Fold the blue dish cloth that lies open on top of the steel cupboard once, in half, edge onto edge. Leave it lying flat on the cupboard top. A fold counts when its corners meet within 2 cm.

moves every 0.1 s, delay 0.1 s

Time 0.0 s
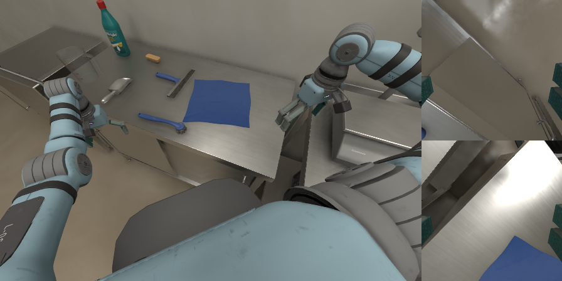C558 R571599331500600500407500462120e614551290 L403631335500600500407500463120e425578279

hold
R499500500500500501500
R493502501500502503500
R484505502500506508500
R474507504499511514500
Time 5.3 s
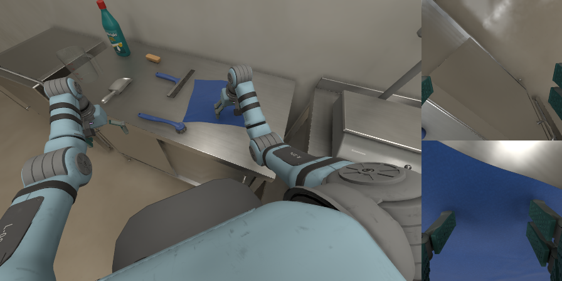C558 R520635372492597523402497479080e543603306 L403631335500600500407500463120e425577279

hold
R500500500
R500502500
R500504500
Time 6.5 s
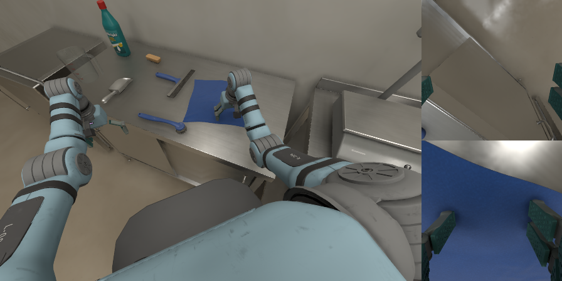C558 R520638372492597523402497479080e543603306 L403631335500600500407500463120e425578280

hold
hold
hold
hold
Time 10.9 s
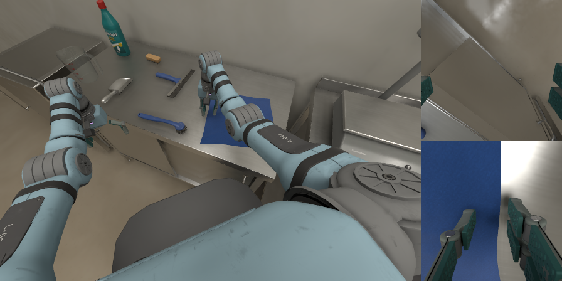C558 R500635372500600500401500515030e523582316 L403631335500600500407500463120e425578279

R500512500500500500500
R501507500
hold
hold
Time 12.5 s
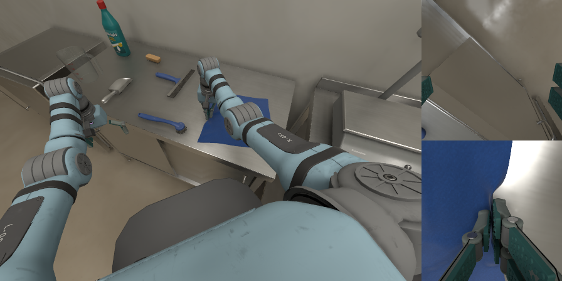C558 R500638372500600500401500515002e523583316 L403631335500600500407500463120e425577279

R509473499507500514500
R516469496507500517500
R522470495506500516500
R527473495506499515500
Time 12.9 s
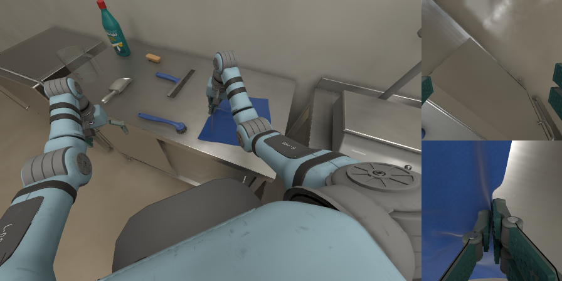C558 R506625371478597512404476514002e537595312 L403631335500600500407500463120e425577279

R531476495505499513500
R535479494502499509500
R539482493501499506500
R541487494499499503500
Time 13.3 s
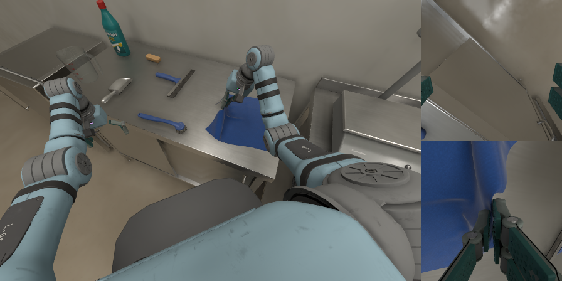C558 R521616368464592518408462511002e559597311 L403631335500600500407500463120e425577279

R543491494
R544496494497500498500
R542501494496500497500
R541507494496500497500
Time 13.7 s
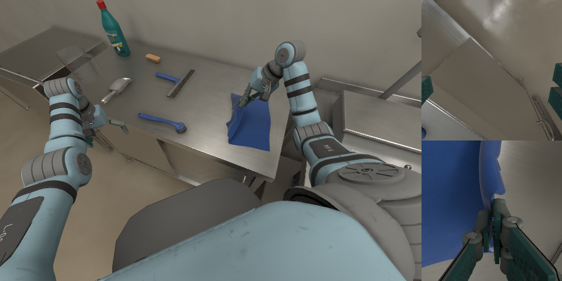C558 R540614365465593514408463512002e576592309 L403631335500600500407500463120e425577279

R539511495497500497500
R536516495497500496500
R531520496497499496500
R526524497497499497500
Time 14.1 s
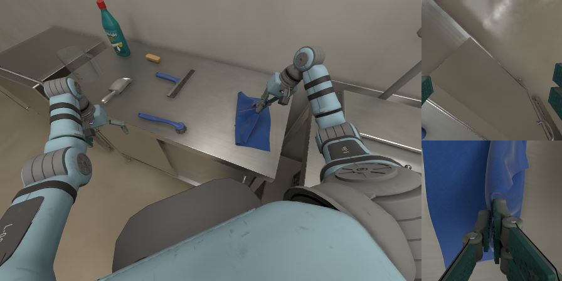C558 R554620364469594510406468513002e585590305 L403631335500600500407500463120e425577279

R520526497497500497500
R514529498497500496500
R508528499498500496500
R503518499
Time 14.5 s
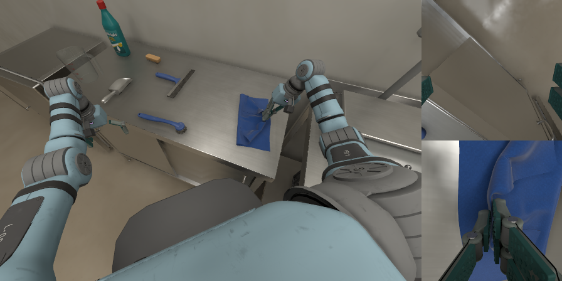C558 R562634363473596504405473514002e587592302 L403631335500600500407500463120e425578279

hold
R500500500
hold
hold
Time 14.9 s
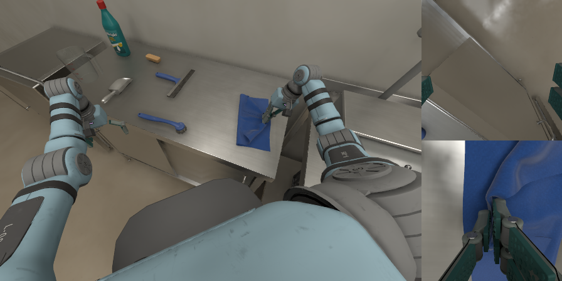C558 R562635363474596505405473514002e587593302 L403631335500600500407500463120e425578279

R500500500500500500528
hold
hold
hold
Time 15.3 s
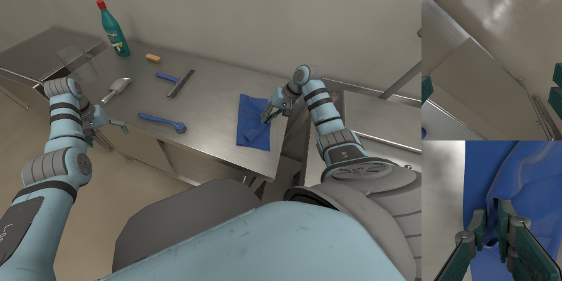C558 R562635363474596505405473514030e587592302 L403631335500600500407500463120e425577279

hold
hold
hold
hold
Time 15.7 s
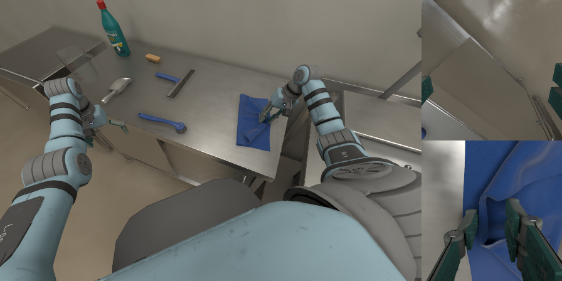C558 R562635363474596505405473514030e587592302 L403631335500600500407500463120e425577279

R500499499499501500500
R500494499499503500500
R499489499499507500500
R498486499498515500500
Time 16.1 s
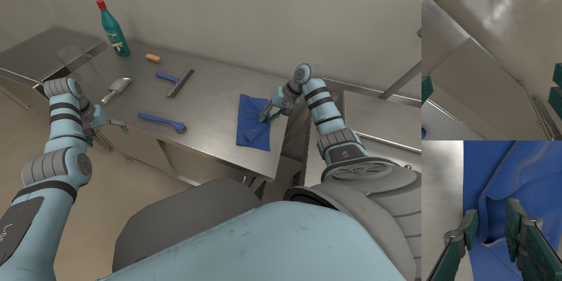C558 R562633362474597505406474520030e587592302 L403631335500600500407500463120e425577279

R496485498496521501500
R491484496495523502500
R487484495495525502500
R482486494495525502500
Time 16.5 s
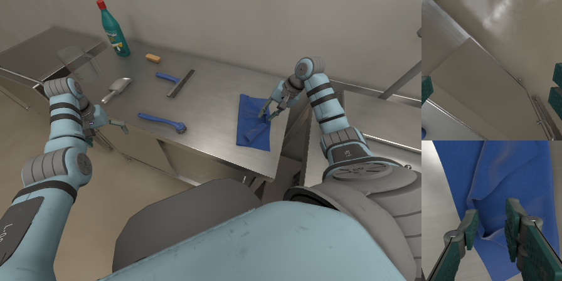C558 R559626361475597508419475553030e588591302 L403631335500600500407500463120e425577279

R479488494495524503500
R476491494495524504500
R476495494495524504500
R476498493495524504500
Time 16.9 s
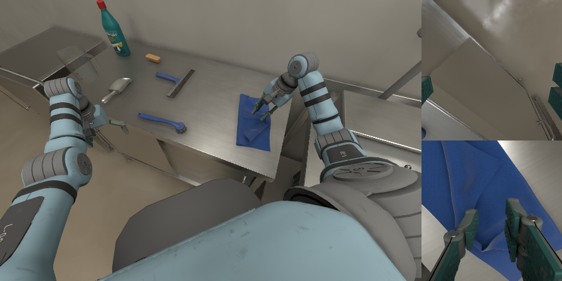C558 R549622358475596511445477580030e584594303 L403631335500600500407500463120e425577279

R478499494495524504500
R481501495495524504500
R483504495495524504500
R487507496495524504500
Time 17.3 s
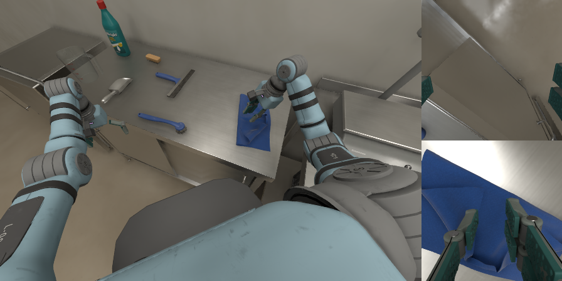C558 R540622356474596513479481596030e578598302 L403631335500600500407500463120e425577279

R491507498495522503500
R496505499497514502500
hold
hold
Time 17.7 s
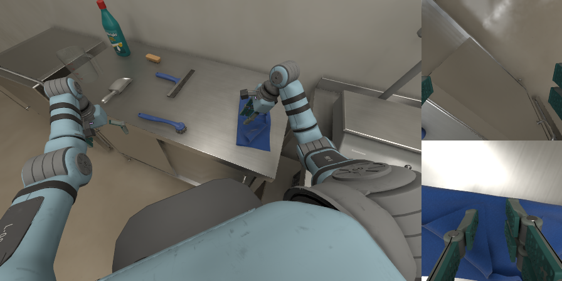C558 R538625355475596515501485599030e576601301 L403631335500600500407500463120e425577279

hold
R500497499 L500497500
R500491499e500491500 L500491500e500491500
R500484500e500483500 L500484500e500483500
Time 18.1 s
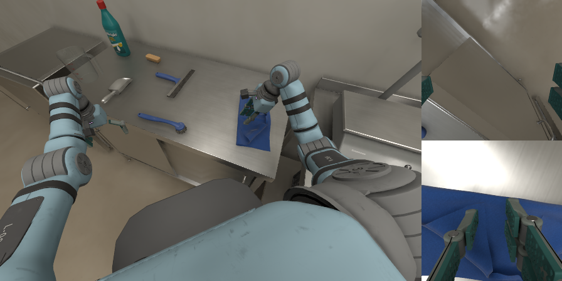C558 R538624355475596515501485599030e576601301 L403630335500600500407500463120e425578279

R500481500e499479500 L500481499e500479500
R500486499e499485499 L500487499e500485500
L500494500e500493500
L500499500
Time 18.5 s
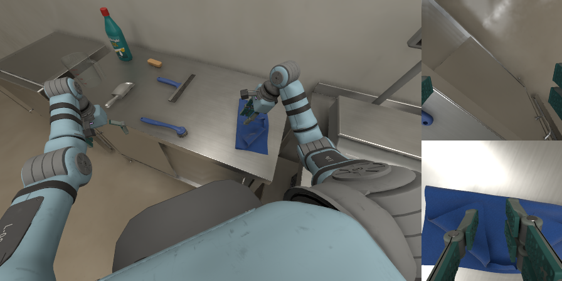C558 R538625355475596515501485599030e576601301 L403631335500600500407500463120e425578280

hold
hold
hold
R502514497497499496497
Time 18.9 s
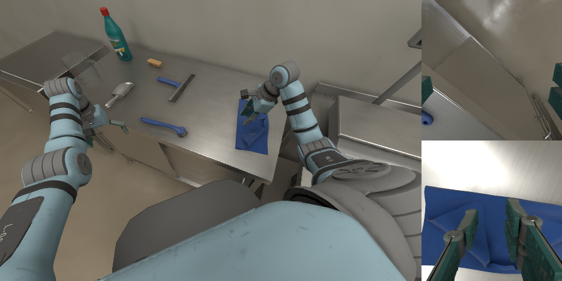C558 R538625355475596515501485599030e576600301 L403631335500600500407500463120e425577279

R504530494495498492500
R504536494494497490500
R503534494495497490500
R502525496497498493500
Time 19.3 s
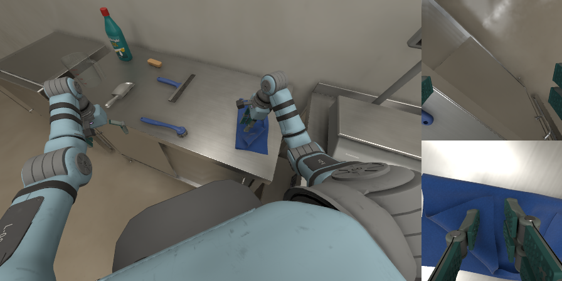C558 R540637353485599507496493600027e570605299 L403631335500600500407500463120e425577279

R501517498
R500510499
R500506499
R500502500
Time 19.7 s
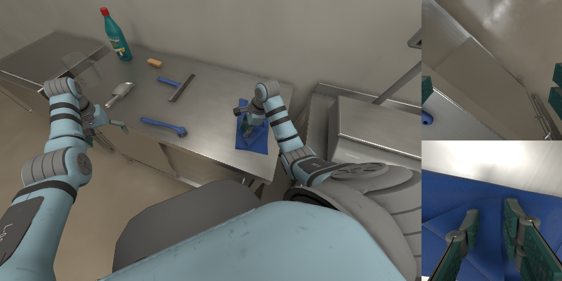C558 R540644353489599505494495600027e566608297 L403631335500600500407500463120e425577279

hold
hold
R500501500
hold
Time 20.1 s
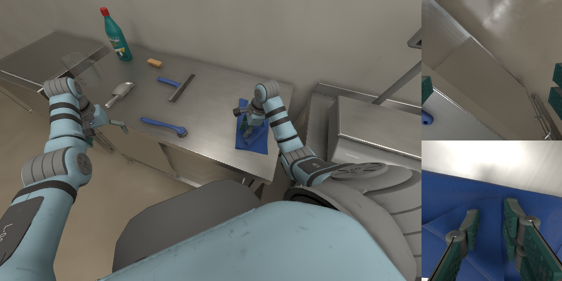C558 R540644353489599505494495600027e566608297 L403631335500600500407500463120e425577279

hold
R500501500
hold
hold
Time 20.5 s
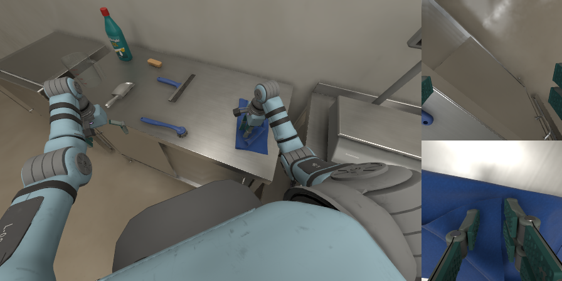C558 R540644353489599505494495600027e566608297 L403631335500600500407500463120e425577279

R500501500500500500490
R500501500500500500490
R500501500500500500490
R500500500500500500491
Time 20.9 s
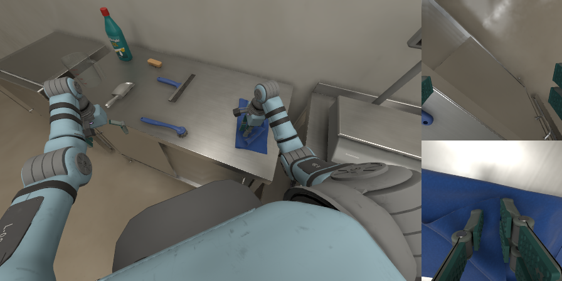C558 R540645353489599505494495600017e566608297 L403631335500600500407500463120e425577279

R500500500500500500491
R500500500500500500495
hold
hold
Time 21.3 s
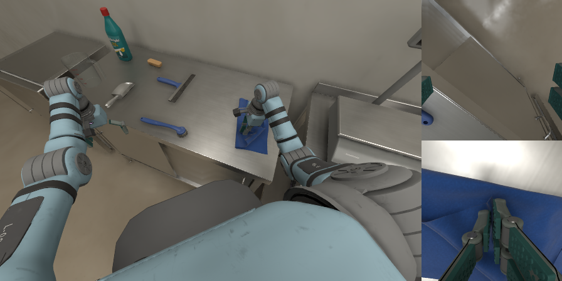C558 R540645353489599504495495600002e566608297 L403631335500600500407500463120e425577279

hold
hold
hold
hold
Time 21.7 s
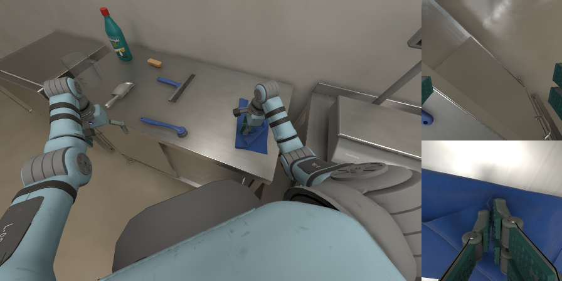C558 R540645353489599505494495600002e566608297 L403631335500600500407500463120e425577279

hold
hold
hold
hold
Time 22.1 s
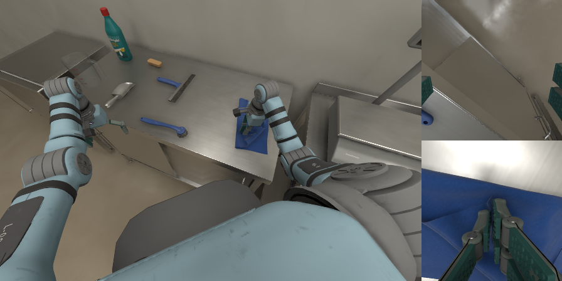C558 R540645353489599505494495600002e566608297 L403631335500600500407500463120e425577279

hold
hold
hold
hold
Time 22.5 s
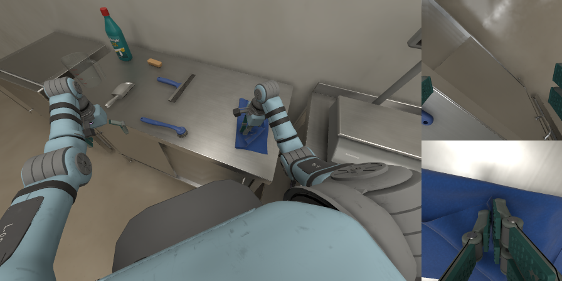C558 R540645353489599505494495600002e566608297 L403631335500600500407500463120e425577279

hold
hold
hold
hold
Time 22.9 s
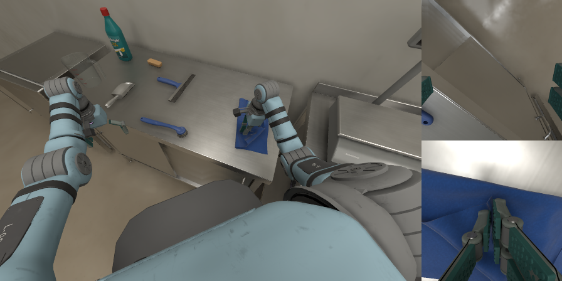C558 R540645353489599505494495600002e566608297 L403631335500600500407500463120e425577279

hold
hold
hold
hold
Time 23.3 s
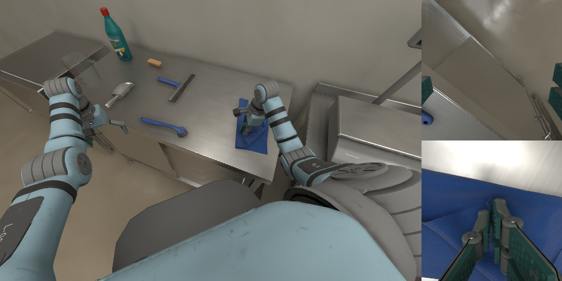C558 R540645353489599505494495600002e566608297 L403631335500600500407500463120e425577279

hold
hold
hold
hold
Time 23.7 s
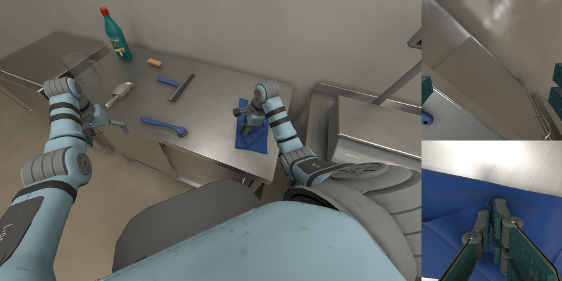C558 R540645353489599505494495600002e566608297 L403631335500600500407500463120e425577279

hold
hold
hold
hold
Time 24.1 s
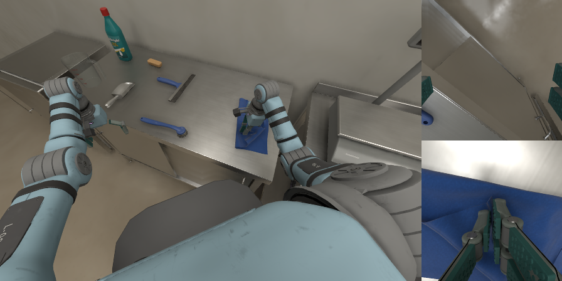C558 R540645353489599505494495600002e566608297 L403631335500600500407500463120e425577279

hold
hold
hold
hold
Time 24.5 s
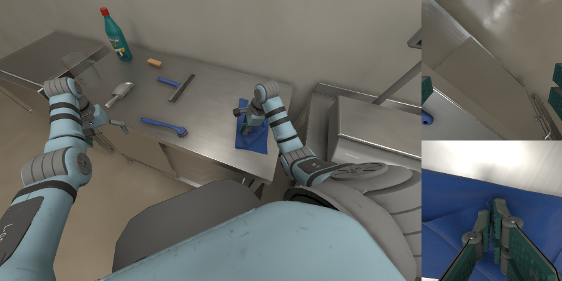C558 R540645353489599505494495600002e566608297 L403631335500600500407500463120e425577279

hold
hold
hold
hold
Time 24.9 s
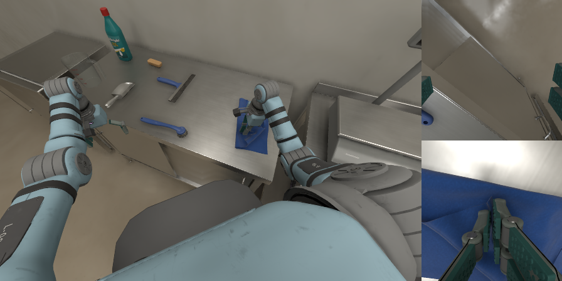C558 R540645353489599505494495600002e566608297 L403631335500600500407500463120e425577279

hold
hold
hold
hold
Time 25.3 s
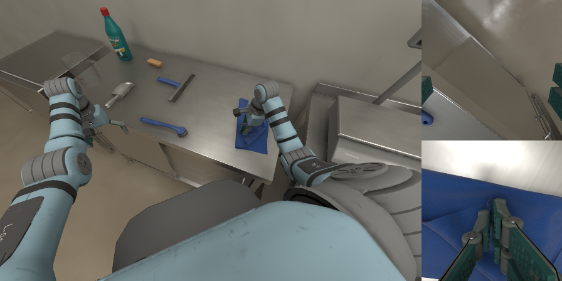C558 R540645353489599505494495600002e566608297 L403631335500600500407500463120e425577279

hold
hold
hold
R499500500
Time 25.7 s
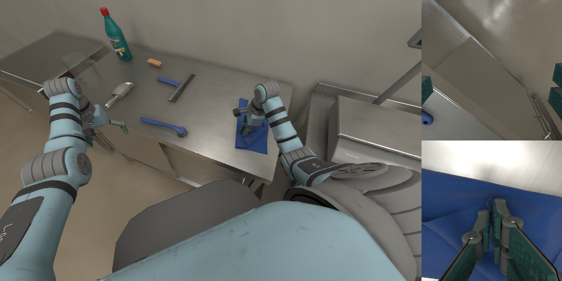C558 R540645353489599505494495600002e566608297 L403631335500600500407500463120e425577279

hold
hold
hold
hold
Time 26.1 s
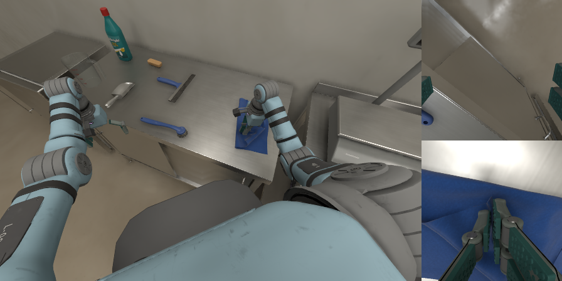C558 R540645353489599505494495600002e566608297 L403631335500600500407500463120e425577279

R501497499502498502500
R502491498506494506500
R504486496507491507500
R506484493505490505500
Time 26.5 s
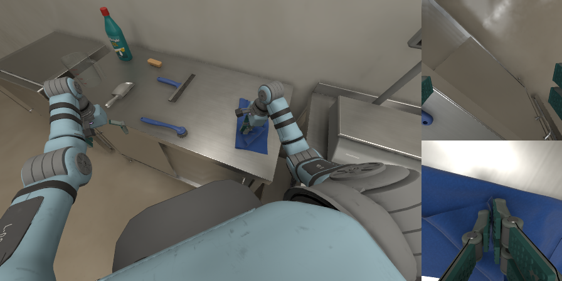C558 R540642352484598509489489599002e570608295 L403631335500600500407500463120e425577279

R506487494503492503500
R503494497501496502500
R500499500
hold
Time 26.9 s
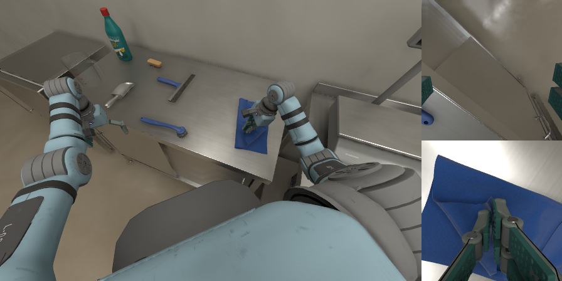C558 R542638350479597512481484597002e579605294 L403631335500600500407500463120e425577279

hold
hold
R503497497501492500500
R506494494501485501500
